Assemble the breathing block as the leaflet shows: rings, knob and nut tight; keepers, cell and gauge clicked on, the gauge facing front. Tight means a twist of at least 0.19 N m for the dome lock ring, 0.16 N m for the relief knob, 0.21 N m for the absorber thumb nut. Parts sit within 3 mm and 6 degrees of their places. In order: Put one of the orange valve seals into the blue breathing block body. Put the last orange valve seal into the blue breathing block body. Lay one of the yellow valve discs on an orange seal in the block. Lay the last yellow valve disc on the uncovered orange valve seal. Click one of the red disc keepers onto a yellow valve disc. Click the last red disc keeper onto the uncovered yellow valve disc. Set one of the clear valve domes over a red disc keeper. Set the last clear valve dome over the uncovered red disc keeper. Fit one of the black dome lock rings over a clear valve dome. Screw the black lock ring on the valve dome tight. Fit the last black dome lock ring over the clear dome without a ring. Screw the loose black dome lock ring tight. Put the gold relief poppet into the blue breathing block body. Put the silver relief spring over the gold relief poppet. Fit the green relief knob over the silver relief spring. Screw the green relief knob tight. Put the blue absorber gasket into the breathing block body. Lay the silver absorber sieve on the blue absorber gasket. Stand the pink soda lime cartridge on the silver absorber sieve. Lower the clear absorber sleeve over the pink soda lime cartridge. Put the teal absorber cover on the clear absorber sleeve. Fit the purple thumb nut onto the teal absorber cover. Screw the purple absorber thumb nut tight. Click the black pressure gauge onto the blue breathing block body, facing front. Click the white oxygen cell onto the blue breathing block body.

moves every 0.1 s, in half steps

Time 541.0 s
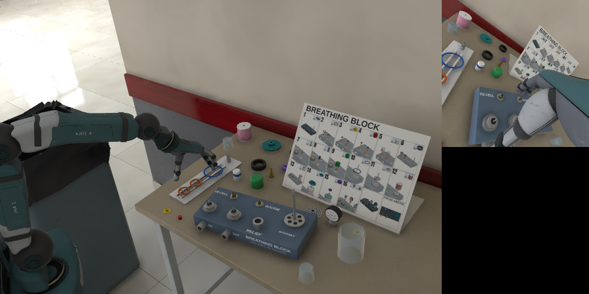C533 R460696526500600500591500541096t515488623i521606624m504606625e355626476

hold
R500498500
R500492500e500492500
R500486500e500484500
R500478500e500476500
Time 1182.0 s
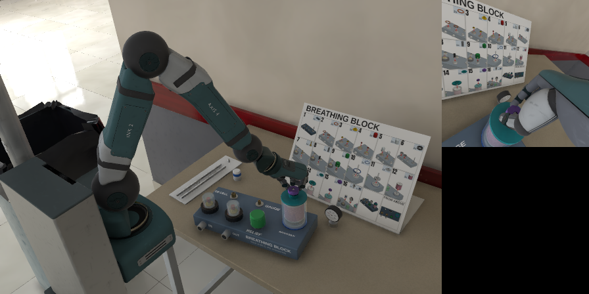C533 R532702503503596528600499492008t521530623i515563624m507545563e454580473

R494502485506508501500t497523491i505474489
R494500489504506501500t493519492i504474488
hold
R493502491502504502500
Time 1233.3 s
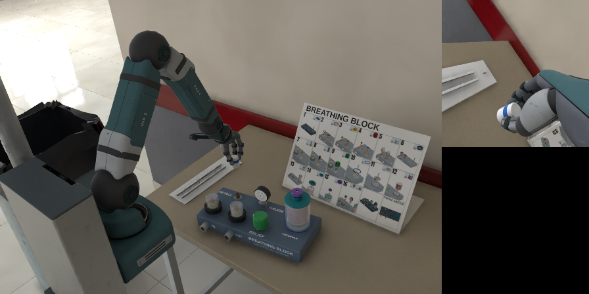C533 R489718570507600496546500589021t515528624i522564625m504564625e449589505

R501490427500510500500
R501494427498510500500
R503494426498510500500
R503494426498512500500
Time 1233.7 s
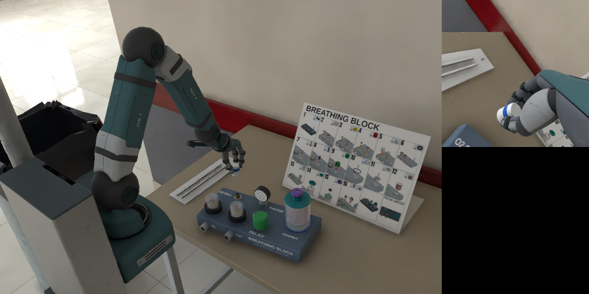C533 R490716553507600496553500585021t515528624i522564625m504564625e448585497

R501496425500514502500
R503502432500512500500
R503510442498510500500
R502518458498508500500
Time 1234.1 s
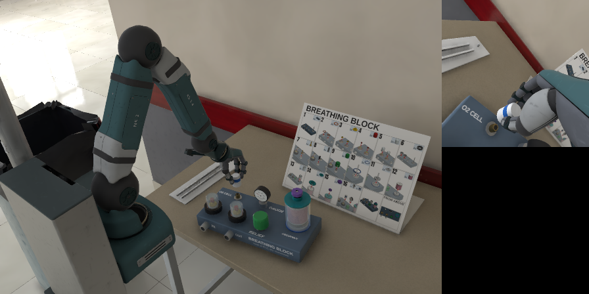C533 R490716539507600495560500580021t515528624i522564625m504564625e448582492

R501522478
R502522490
hold
hold
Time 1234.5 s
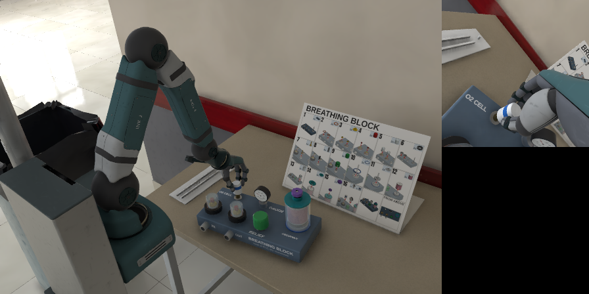C533 R490720536507600494562500579021t515528624i522564625m504564625e451584493

hold
R500500500
R500502500500502500500
R500502500502504502500
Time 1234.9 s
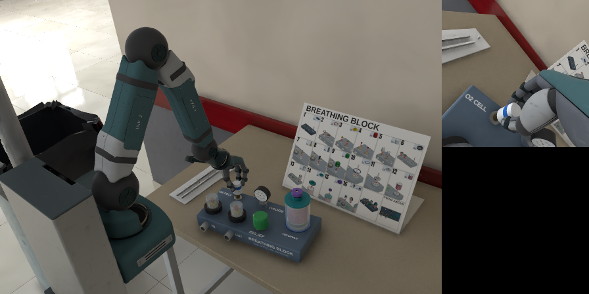C533 R490720536507600494562500579021t515528624i522564625m504564625e451584493

R500504500503506505500
R500506502503508505500
R500506500504506503500
R498504500
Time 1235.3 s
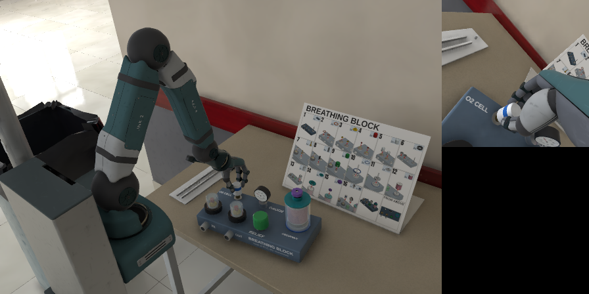C533 R490721536504600496566500575021t515528624i522564625m504564625e452585494

R498502500502500498500
hold
hold
hold
R500502498
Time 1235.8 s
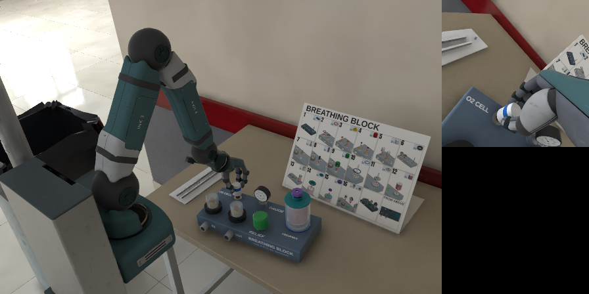C533 R490721536504600497566499575021t515528624i522564625m504564625e452585494

hold
R500504498
R500504500
R500504500
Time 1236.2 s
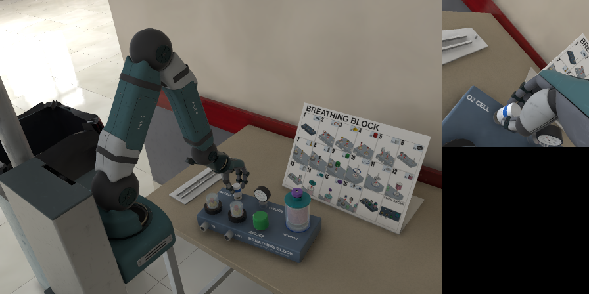C533 R490722536504600497566499575021t515528624i522564625m504564625e453586495

R500506500
R500506500
R500506500
R500506500
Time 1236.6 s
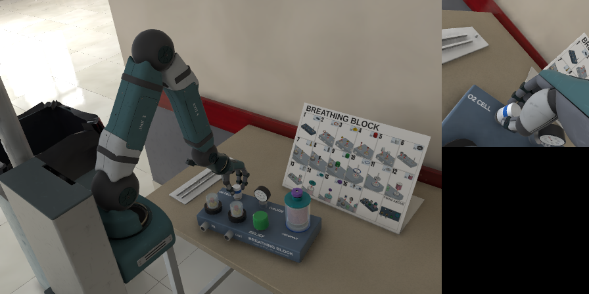C533 R490724536504600497566499575021t515528624i522564625m504564625e454586496

R500506500
R500506500
R500506500
R500506500
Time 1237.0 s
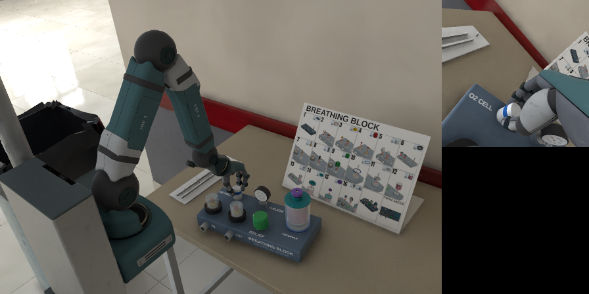C533 R490725536504600497566499575021t515528624i522564625m504564625e455587497

R500506500
hold
R500500500
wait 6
R500498500
hold
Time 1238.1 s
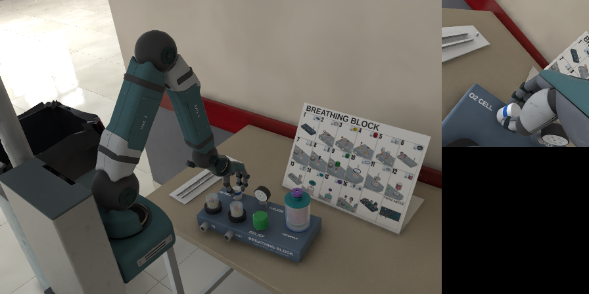C533 R490725536504600497566499575021t515528624i522564626m504564625e455588497

R500496500
hold
R500500500
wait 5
Rt503513497i499491497m500496499
Rt501505499i500496499m500498500
Rt500499500i500501500m500501500
Rt500497500i500503500m500503500
R500494498502502500500t500495500i500505500m500505500
R500486498t500499500i500502500m500502500
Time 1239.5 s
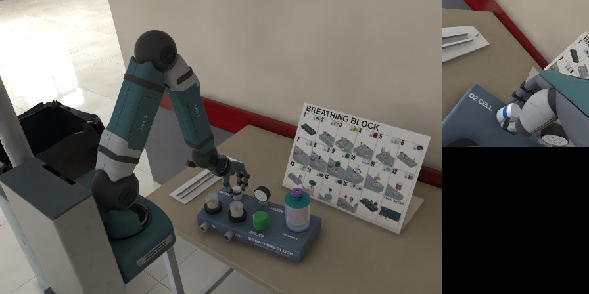C533 R490725536504600498566499575027t515524625i522567626m504567625e455587497

R500478500500500500500t500495500i500507500m500506500
R500468500m500505500
R500452502t500491500i499510500m500510500
R498438502t500497500i499504500m500504500
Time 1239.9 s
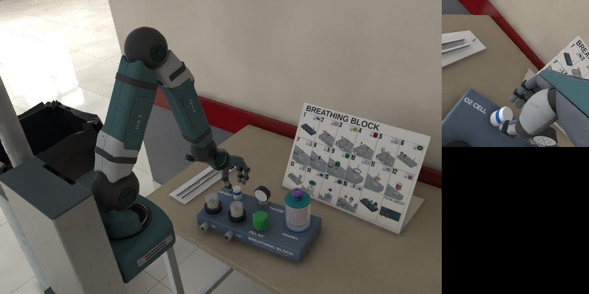C533 R490718536504600498566499575039t515519625i522574626m504574626e449583492

R493436509500496500500t500492500i500508500m500508500
R487440520500494500500t500496500i500504500m500504500
R481448533502492502500t500489500i500511500m500511500
R471456542501490504500t500496500i500504500m500504500
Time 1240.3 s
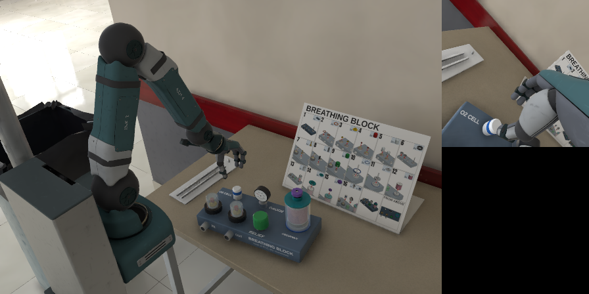C533 R487705540504600498563498577054t515512625i521582626m504582626e439577483

R468464548501490504500t500488500i500512500m500512500
R466468551501488504500t500495500i500505500m500505500
R465470553502488502500t500486500i500514500m500514500
R465472553502488502500t500493499i500506499m500506499
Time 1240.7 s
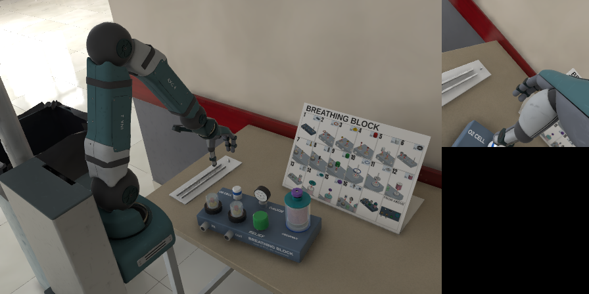C533 R481698548502600499558499582072t515503625i521591626m504591626e434575481

R468474550502490502500t500488498i500509499m500512499
R471478542501492504500i500507499m501508500
R477482531t500492499i500508499m501508500
R484486522502496502500
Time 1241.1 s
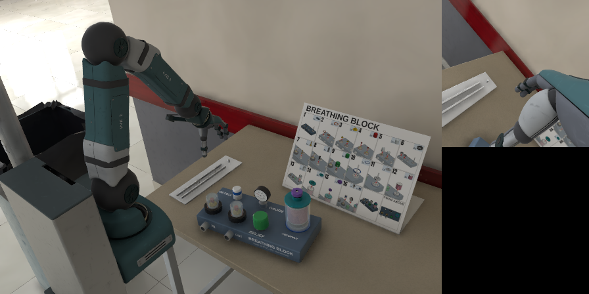C533 R474693558500600500552500586096t515490623i521604625m504604626e432575481

R490494513m500502500
hold
hold
R500500500
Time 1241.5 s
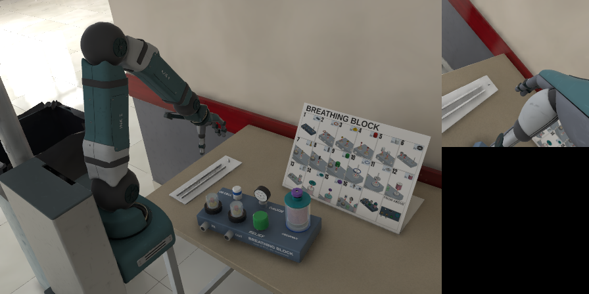C533 R473692560500600500551500586096t515488623i521605625m504606625e431575481

hold
hold
hold
hold
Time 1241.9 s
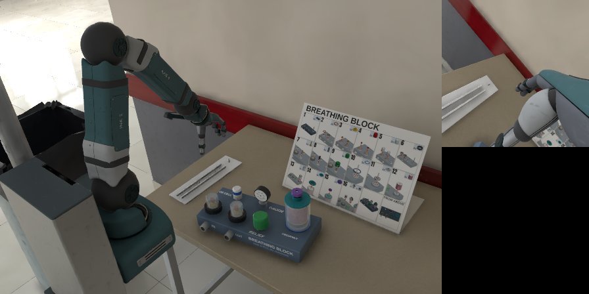C533 R473692560500600500551500586096t515488623i521605625m504606625e431575481

hold
hold
hold
hold
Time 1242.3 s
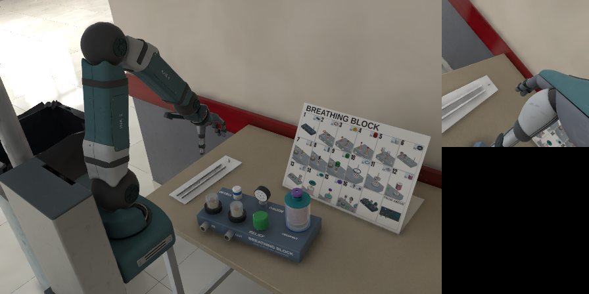C533 R473692560500600500551500586096t515488623i521605625m504606625e431575481

done
